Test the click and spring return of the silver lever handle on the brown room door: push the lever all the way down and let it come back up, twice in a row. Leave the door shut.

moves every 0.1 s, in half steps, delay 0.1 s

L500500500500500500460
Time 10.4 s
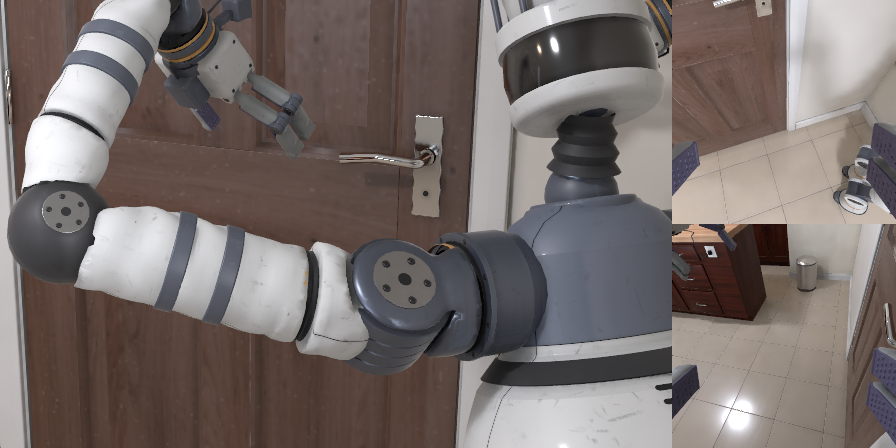C516 R566555587413550503509510599120e668568580 L483565554541573554579501438120e447571477

L503500509500498500460
L507500522500498500460
L519502548501494498500
L530504579504492498460
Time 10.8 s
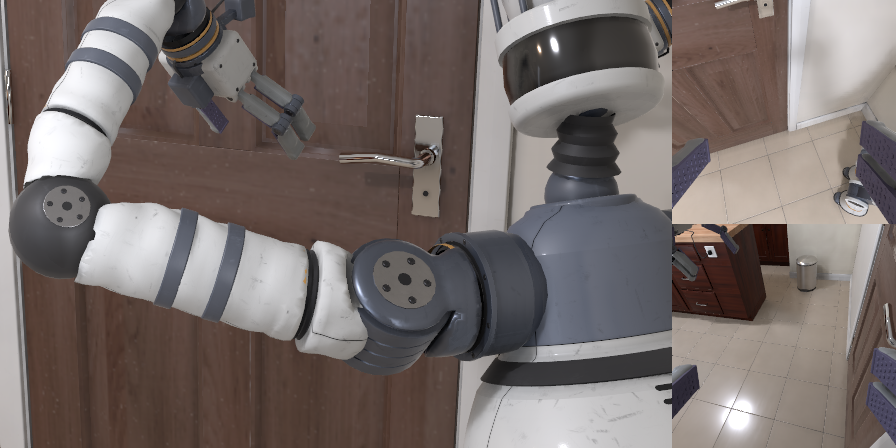C516 R566555586413550503509510599120e668568580 L484565557541573554579501439098e447570478

L537506601504488498460
L540506607504488498460
L542506608505486496460
L542506608507486497468
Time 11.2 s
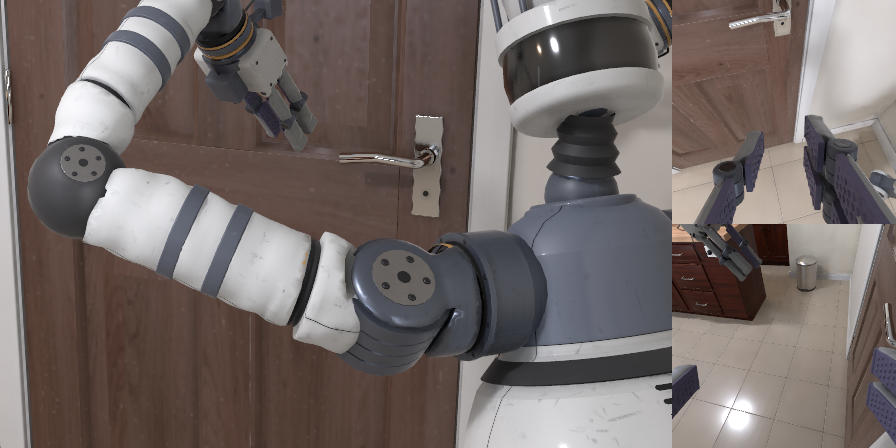C516 R566555587413550503509510599120e668568580 L491566575538572558583501445029e448565489

L542506608507486497500
L542506608507488497500
L542508608507486497500
L540508607507486497500
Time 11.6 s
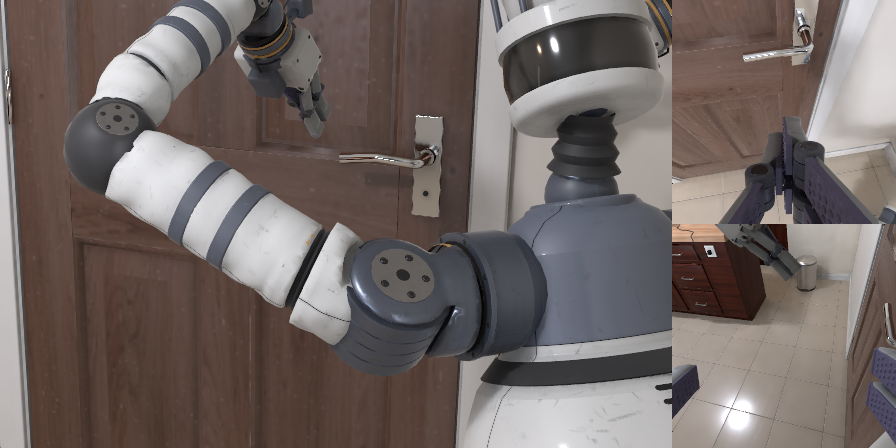C516 R566555587413550503509510599120e668568580 L500568599534570563588500453000e455558508

L540508607507486497500
L540510607507486497500
L540512604507486497500
L537512598507488497500
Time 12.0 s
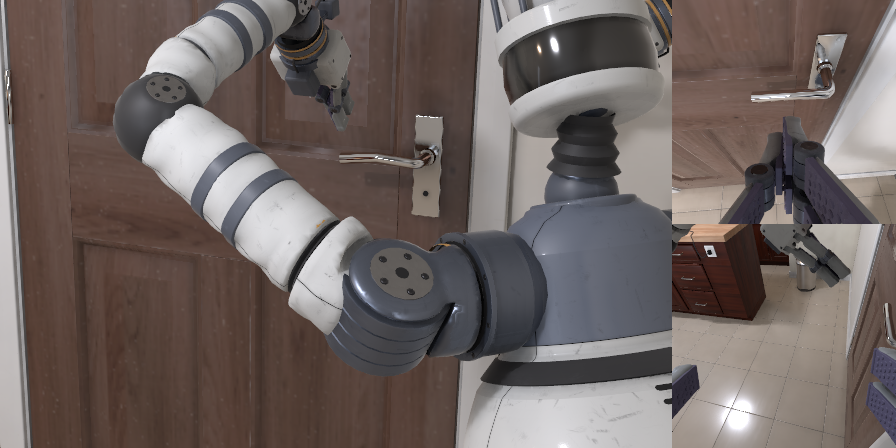C516 R566555586413550503509510599120e668568580 L507569617530568567591500460000e462555520

L529512576506490499500
L520512554
L510506528504496500500
hold
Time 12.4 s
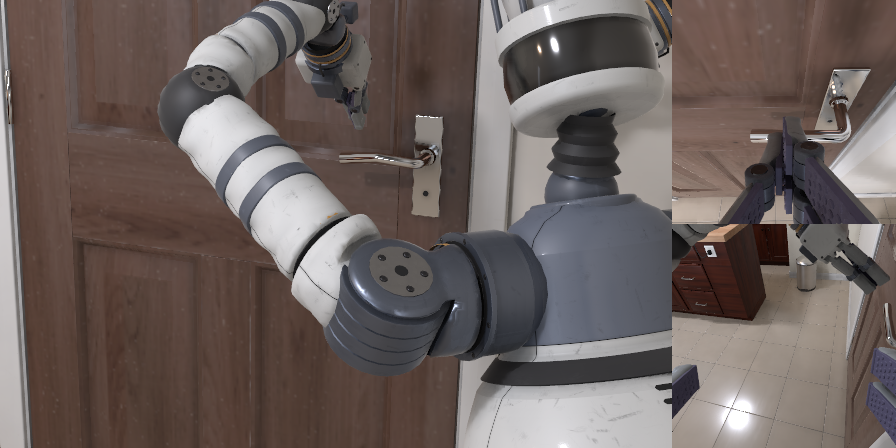C516 R566555587413550503509510599120e668568580 L512572631527566570593500464000e471555532

L501500503503498499500
hold
hold
L500504514
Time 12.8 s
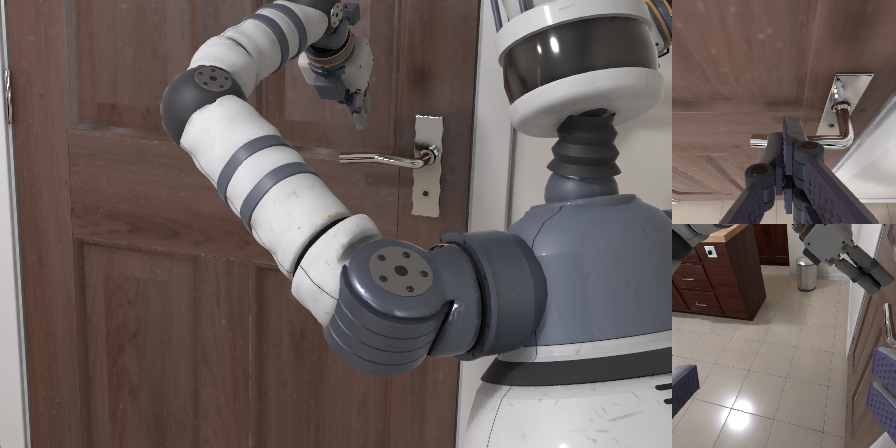C516 R566555587413550503509510599120e668568580 L512572631526566571594500465000e471555532

L502512530
L504524541
L504530541
L502534530
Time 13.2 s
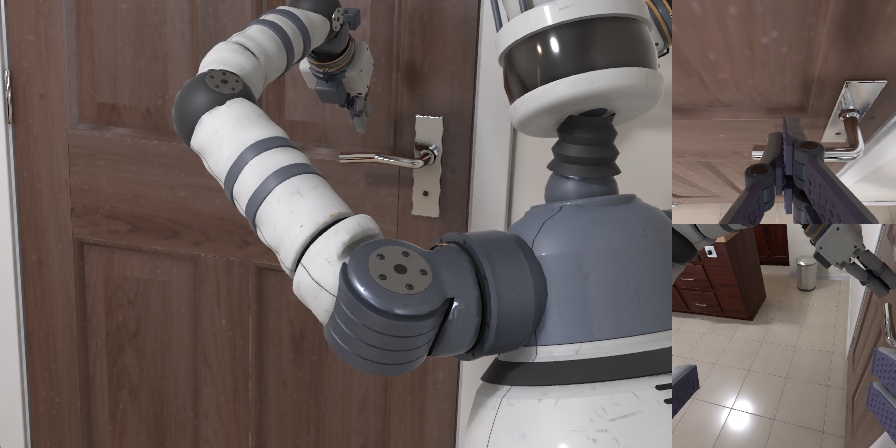C516 R566555587413550503509510599120e668568580 L513575637526566571594500465000e474556535

L501536517
L498540506
L499542502
L503546499
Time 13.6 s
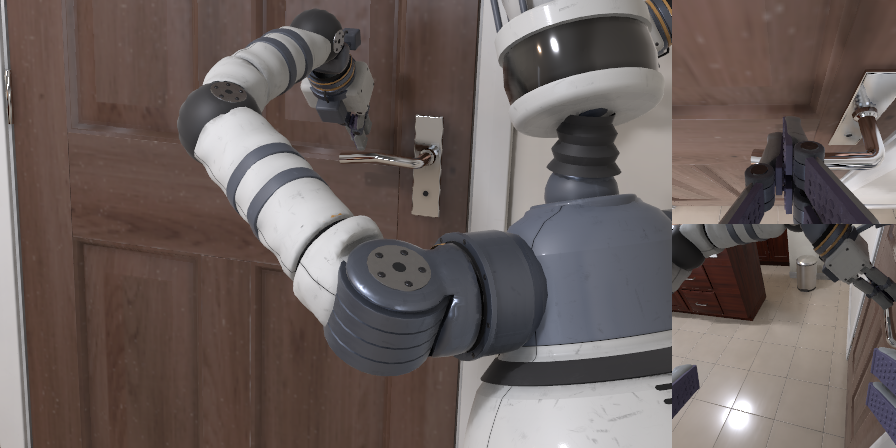C516 R566555586413550503509510599120e668568580 L513582640526566571594500465000e474560538

L507550497
L514552497
L518550495
L520546494
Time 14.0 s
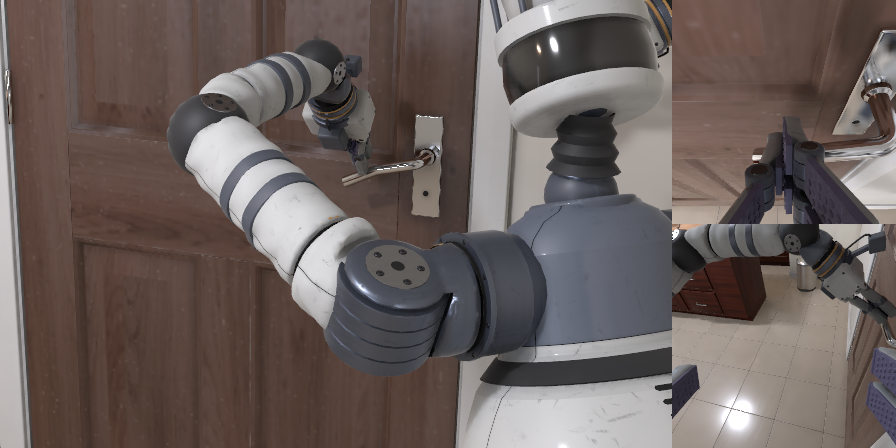C516 R566555586413550503509510599120e668568580 L514591640526565571594500466000e472562538

L520538494
L519530496
L517522496
hold
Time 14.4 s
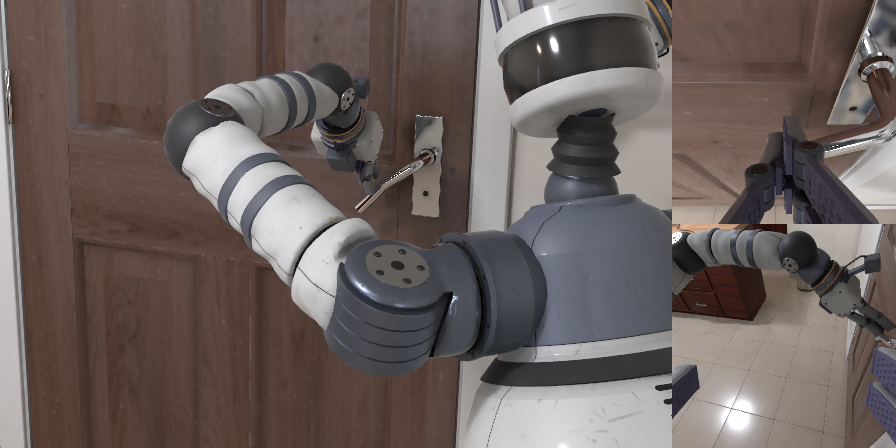C516 R566555586413550503509510599120e668568580 L517597639526565572594501466000e471564538

hold
hold
hold
L503500502
L497488505
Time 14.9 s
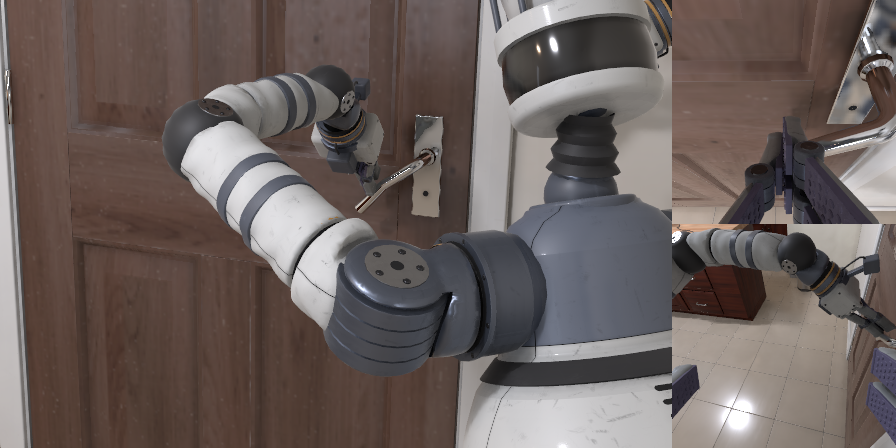C516 R566555586413550503509510599120e668569580 L517597638526565572594501466000e471564537

L489468510
L483452511
L486446510
L492448509
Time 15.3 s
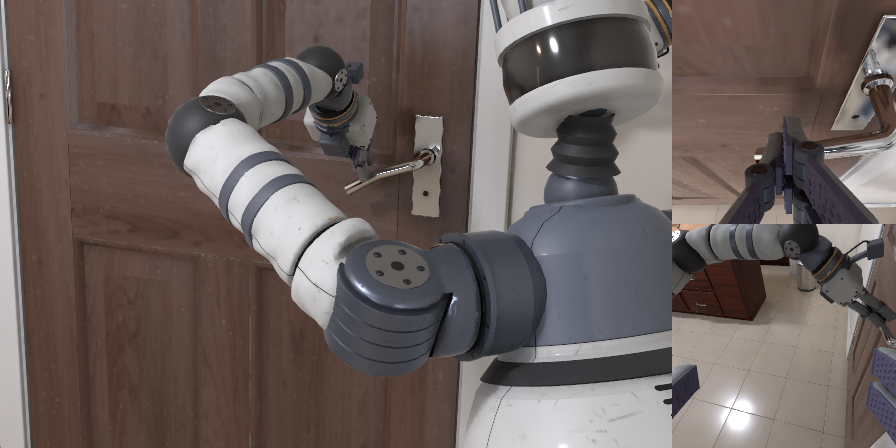C516 R566555586413550503509510599120e668568580 L514590640526566571594500465000e472562538

L496452507
L498458503
L501468503
L502480501
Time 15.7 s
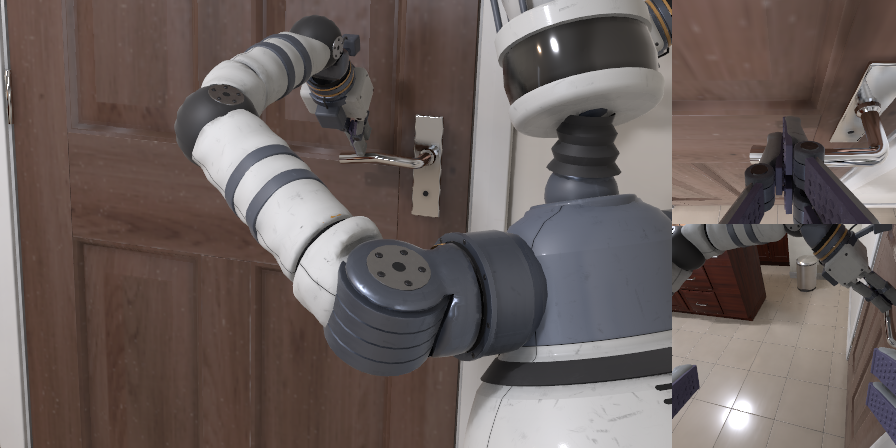C516 R566555587413550503509510599120e668568580 L513582640526566571594500465000e474560538

L499500502
L500518500
L500540500
L504550498
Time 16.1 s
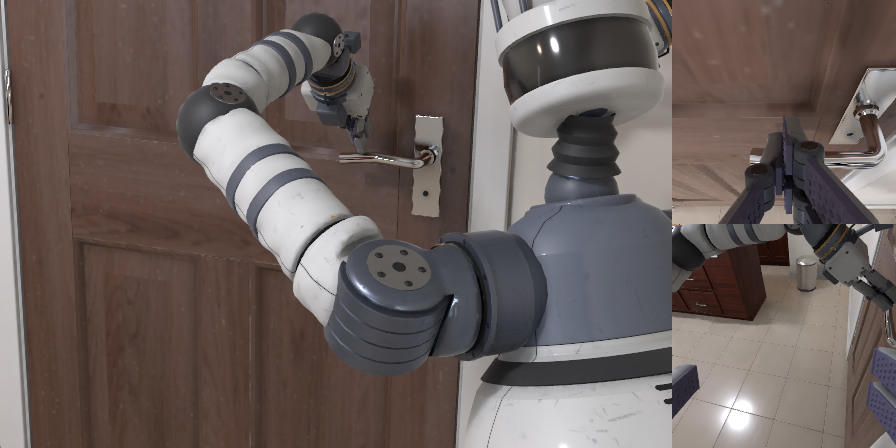C516 R566555586413550503509510599120e668568580 L513584640526565571594500465000e474561538

L510556495
L518556495
L520550494
L522542495
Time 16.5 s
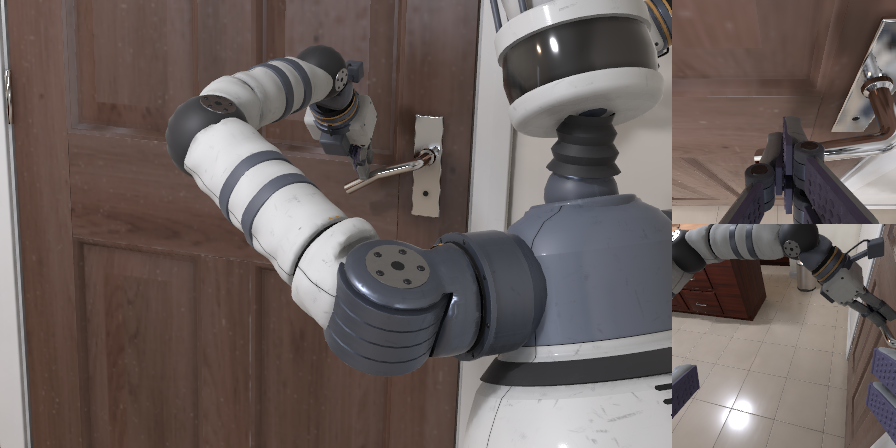C516 R566555586413550503509510599120e668568580 L515594639526565571594501466000e471563538

L519532496
L517524496
hold
hold
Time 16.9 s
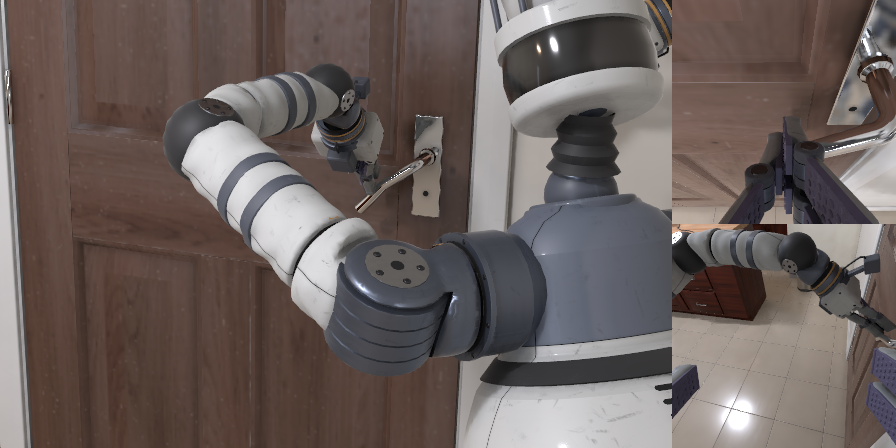C516 R566555586413550503509510599120e668568580 L517597639526564572594501466000e471564538

hold
L512512500
hold
L506506502
L500494504
L493478507
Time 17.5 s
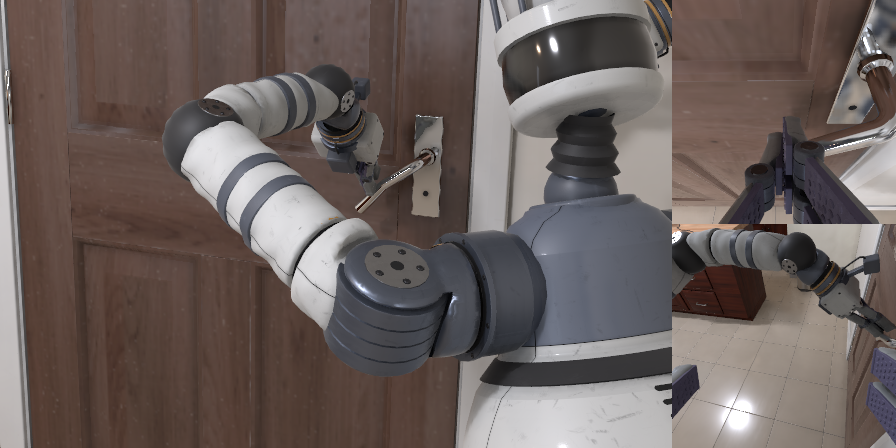C516 R566555586413550503509510599120e668569580 L517597638526565572594500466000e471564537

L486460510
L486448510
L489446510
L493446507
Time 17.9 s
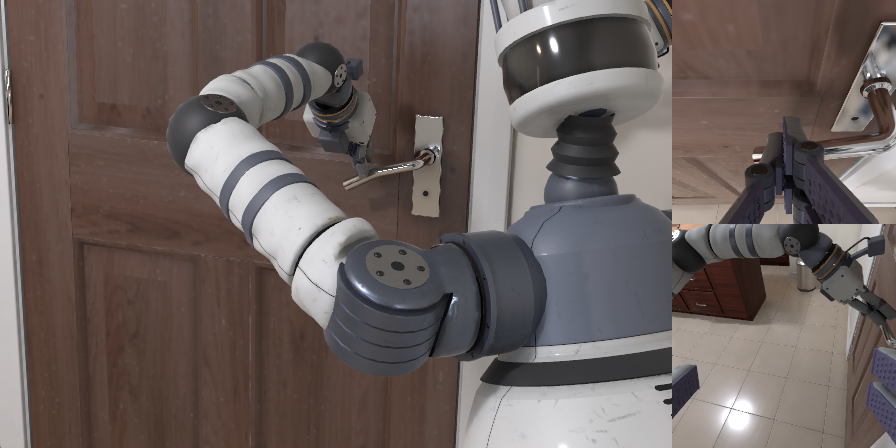C516 R566555586413550503509510599120e668568580 L514588640526566571594500465000e472562538

L496450507
L497452498500500500540
L494454484500500500540
L485456461500500500540
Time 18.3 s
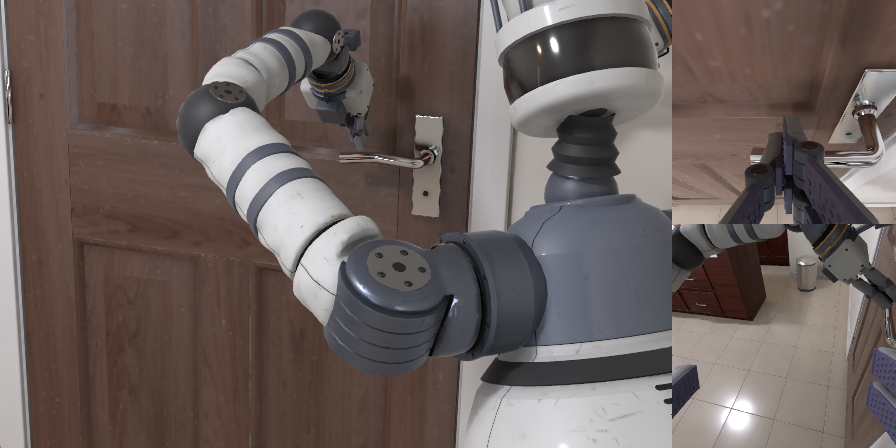C516 R566555587413550503509510599120e668568580 L513579639526566570594500465000e474559537

L475460436500500500540
L469470416500500500540
L466478406500500500540
L467486412500500500540
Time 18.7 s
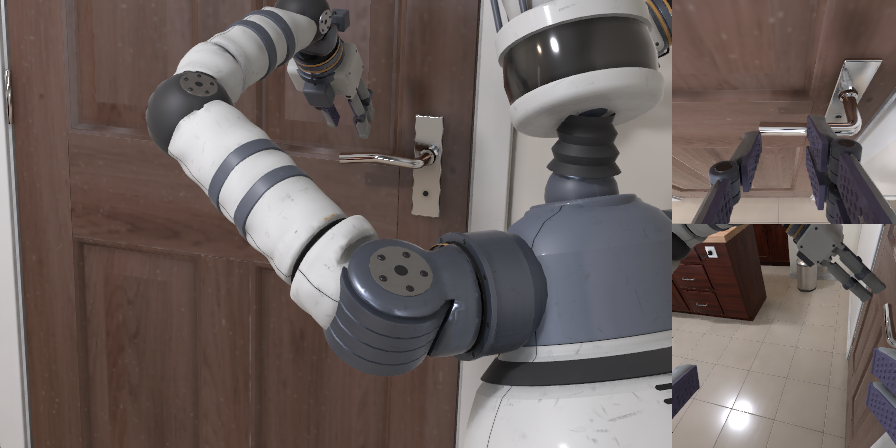C516 R566555586413550502508510599120e668569580 L507573624526565571594501465052e465555525

L471492424498500499540
L480496446498500499540
L491498473497502501534
L497500493497502501500
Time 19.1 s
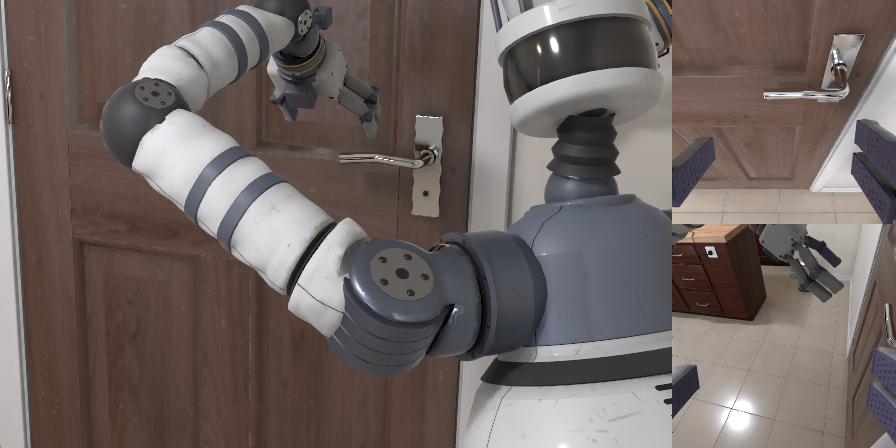C516 R566555586413550503508510599120e668569580 L503571613526565572594501466113e459556515

hold
L500502500
hold
hold
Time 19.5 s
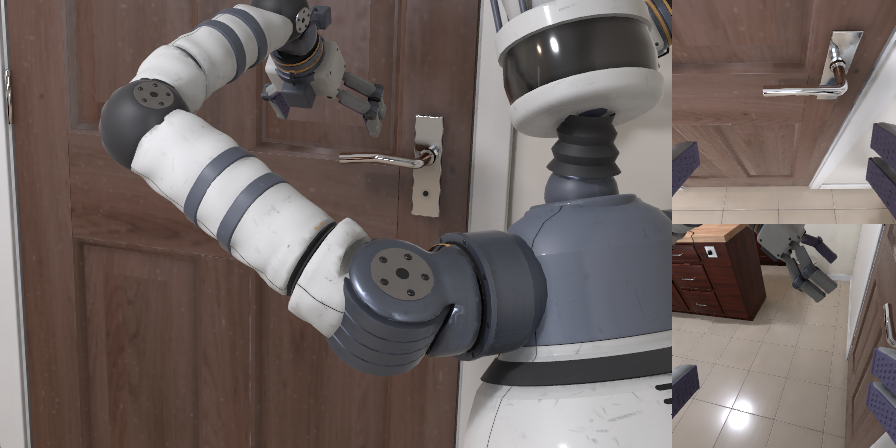C516 R566555586413550503509510599120e668568580 L503571613526566571594500465120e459556516

hold
hold
hold
hold
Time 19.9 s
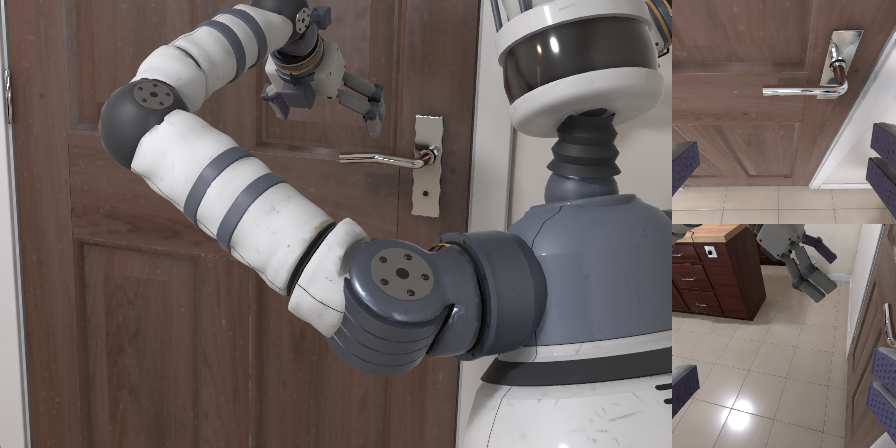C516 R566555586413550503509510599120e668568580 L503571613526566571594500465120e459556516

hold
hold
hold
hold
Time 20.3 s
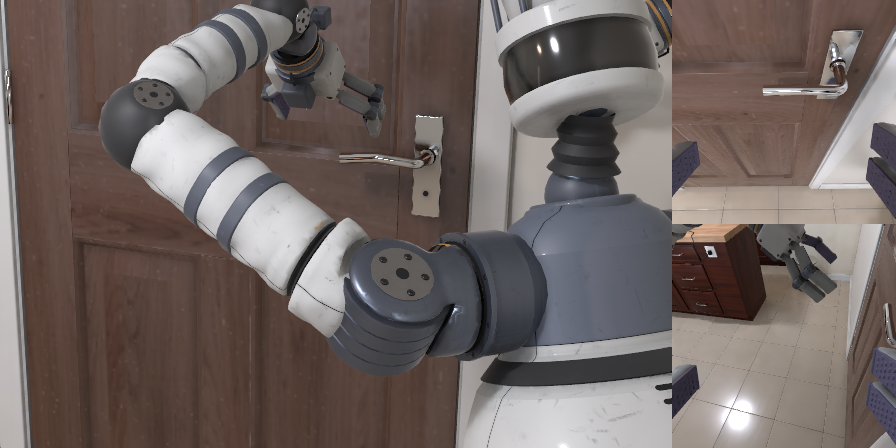C516 R566555586413550503509510599120e668568580 L503571613526566571594500465120e459556516

done
